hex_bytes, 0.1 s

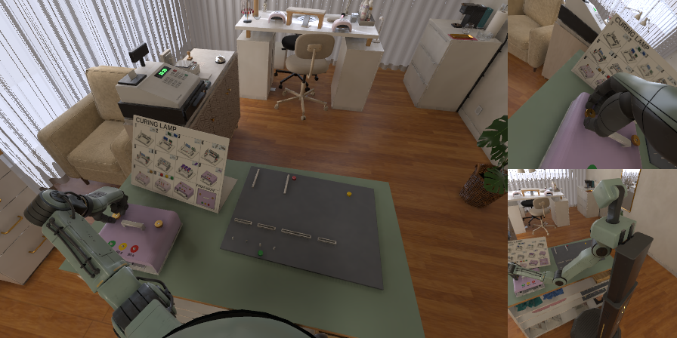R -470 707 467, 0 100 3, 27 -3 96, 16, tips 19 39 148, 31 75 149, 8 74 149, -13 52 67. Base. Camera 816, 0 72 70, 100 0 0

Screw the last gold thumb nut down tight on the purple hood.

8087FB80380180C99FFC77FD7F47FF800800800800800800800800800800800800
